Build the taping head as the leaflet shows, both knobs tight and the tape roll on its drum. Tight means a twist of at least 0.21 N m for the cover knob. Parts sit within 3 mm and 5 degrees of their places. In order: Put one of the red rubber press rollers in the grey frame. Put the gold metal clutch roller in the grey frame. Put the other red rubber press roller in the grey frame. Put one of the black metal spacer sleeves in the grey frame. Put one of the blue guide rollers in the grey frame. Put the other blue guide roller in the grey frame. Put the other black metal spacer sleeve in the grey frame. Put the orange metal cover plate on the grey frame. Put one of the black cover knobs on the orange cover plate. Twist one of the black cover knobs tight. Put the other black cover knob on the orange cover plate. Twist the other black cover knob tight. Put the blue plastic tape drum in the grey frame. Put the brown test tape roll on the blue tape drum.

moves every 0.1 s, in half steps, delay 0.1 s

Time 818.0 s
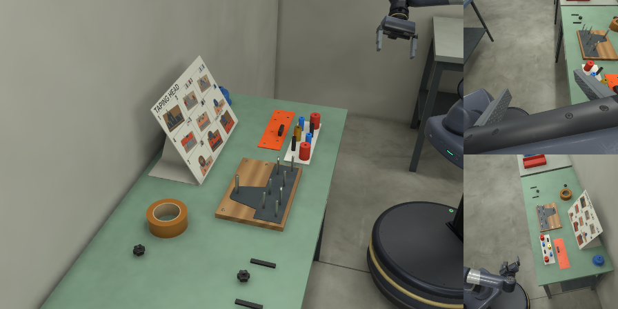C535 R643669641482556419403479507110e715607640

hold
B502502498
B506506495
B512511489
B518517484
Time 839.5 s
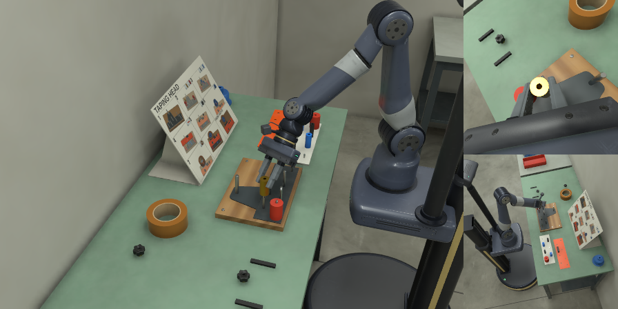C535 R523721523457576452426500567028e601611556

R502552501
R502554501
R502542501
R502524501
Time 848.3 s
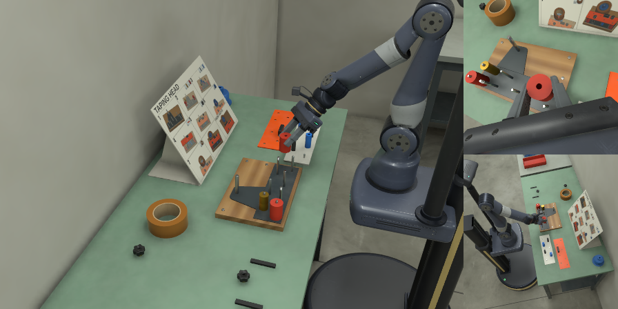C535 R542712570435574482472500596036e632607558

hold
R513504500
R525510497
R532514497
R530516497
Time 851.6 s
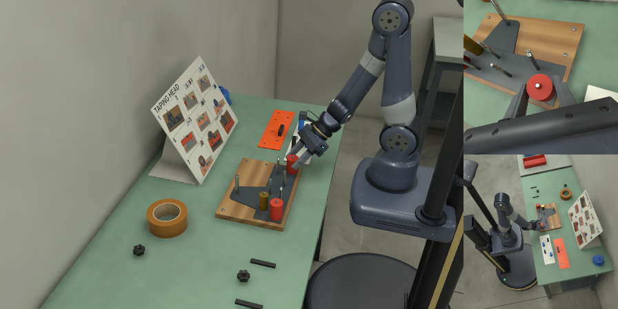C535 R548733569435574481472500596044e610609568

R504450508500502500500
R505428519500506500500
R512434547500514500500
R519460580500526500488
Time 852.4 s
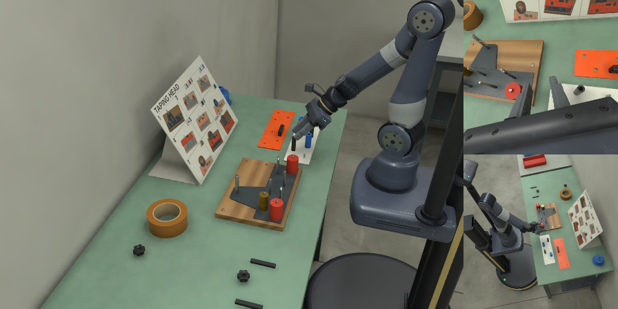C535 R554718593433574499499501600032e628606560

R513542568501524498500
R508540539501514498500
R505528516
R504512505500502500500
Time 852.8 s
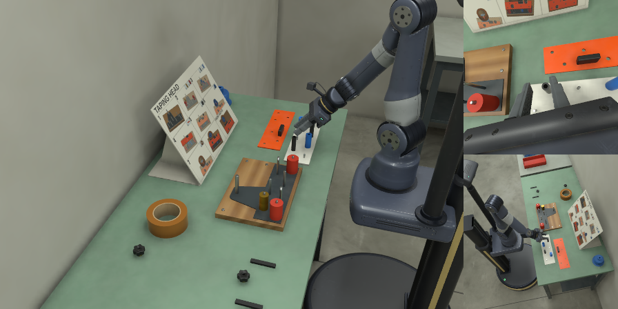C535 R556726605434574509514500599032e620608570

hold
hold
R498502499
R496510499
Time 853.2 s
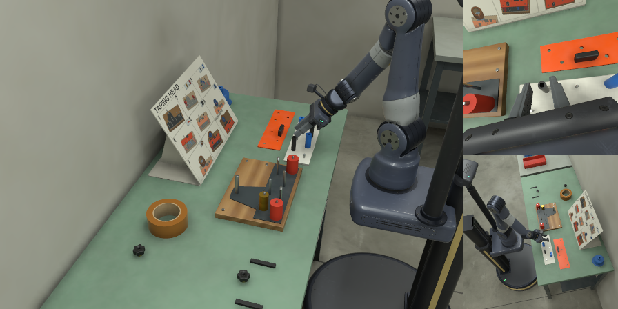C535 R556726606434574509514500599032e619608571

R493522500502502501500
R490532500
R490538500
R492534501
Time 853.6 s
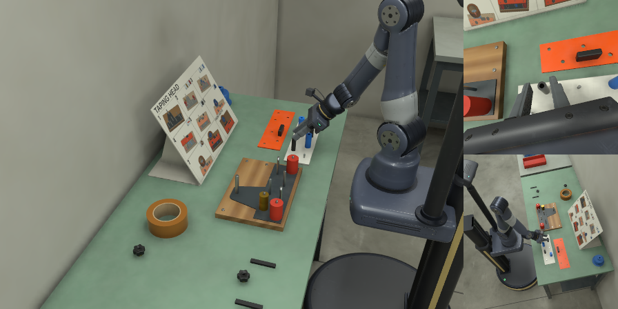C535 R554732605433574510515500599032e612610578

R496526502
R499514502
hold
hold
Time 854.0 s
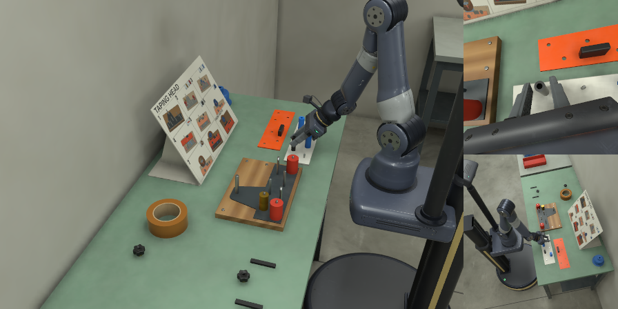C535 R553737606433574510515500599032e608612582

R500498500500500500468
hold
hold
hold
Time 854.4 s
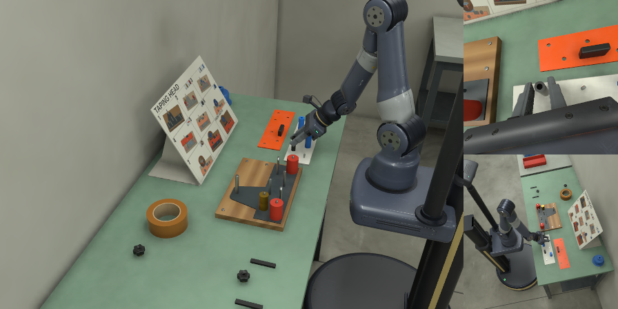C535 R553736606433574510515500599017e608612582

hold
hold
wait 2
R502482501
R500460500
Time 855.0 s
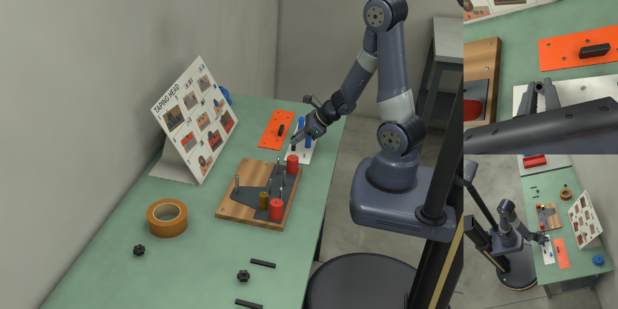C535 R553736606433574510515500599015e610611581

R496434495500498500500
R493412490500496500500
R483410469500488500500
R469424441500478500500
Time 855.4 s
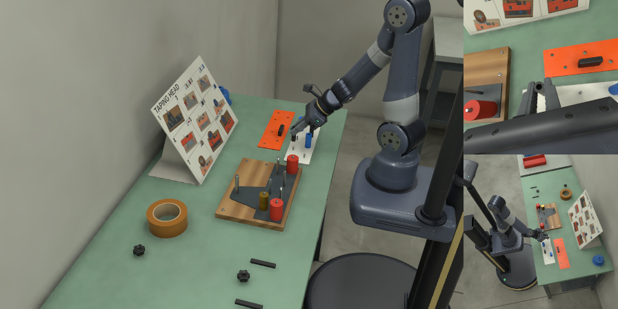C535 R552720604433574509512499599015e625607563

R456452419499470502500
R450480404497464500500
R456494399497462500500
R467498392497460500500
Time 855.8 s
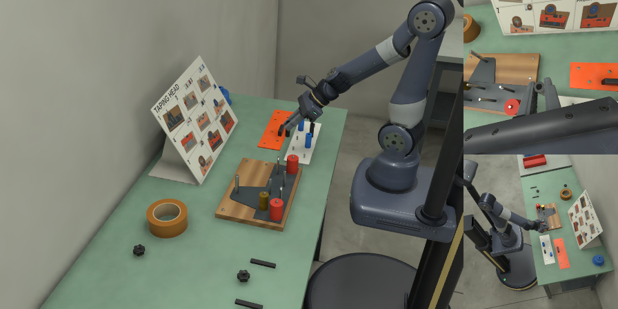C535 R543712586433574493489499599015e630606559

R481500393499462502500
R490502392500462500500
R498502388498460499500
R502500388497460500500
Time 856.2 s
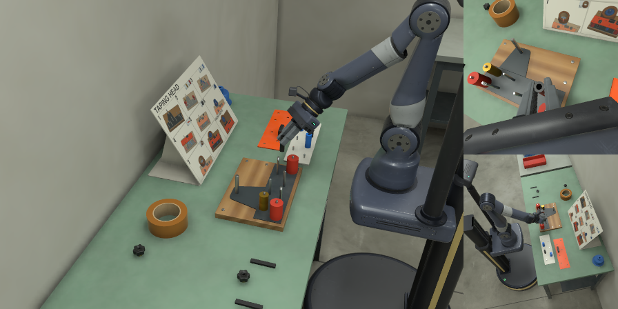C535 R539712562438574475462499592015e630606559

R507500392497460500500
R509502393498462499500
R507502418498470499500
R508500446497480500500
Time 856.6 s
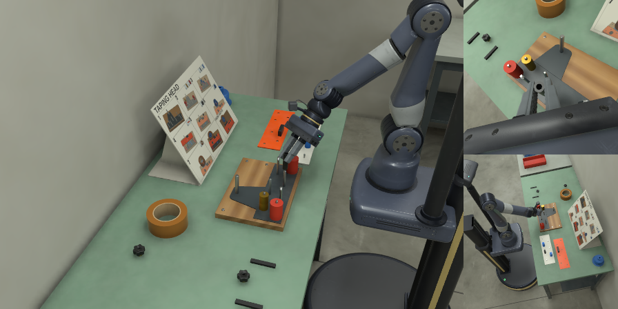C535 R540712540447574459438499578015e628606559

R506500472497490500500
hold
hold
hold
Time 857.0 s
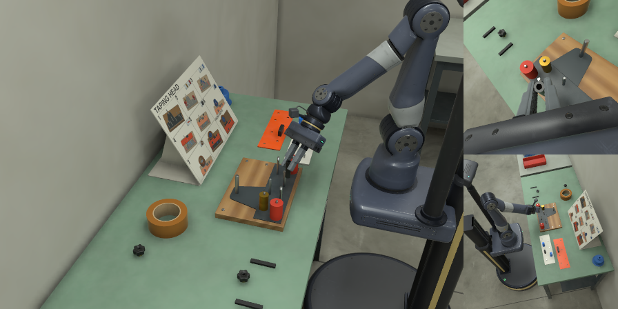C535 R541712534450574455433500574015e627606559

hold
R494500488
R484502475
R477504467
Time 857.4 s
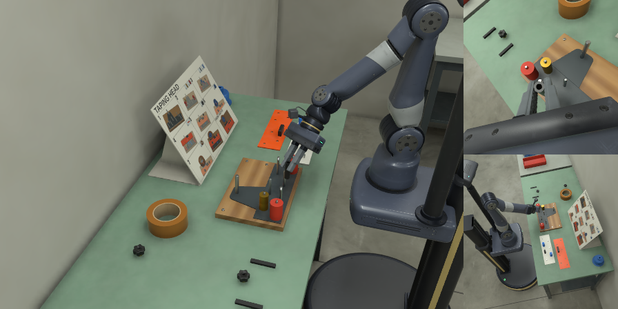C535 R539712532450574455433500574015e625607559

R475506466
R485512476
R495516494
R500516500
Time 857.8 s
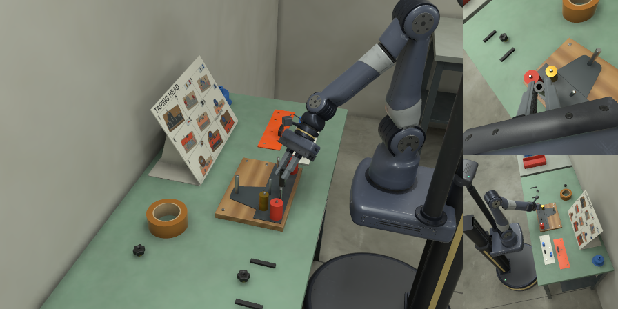C535 R535715527450574455433500574015e619607558

R500514500
R502508501
R502502501
hold
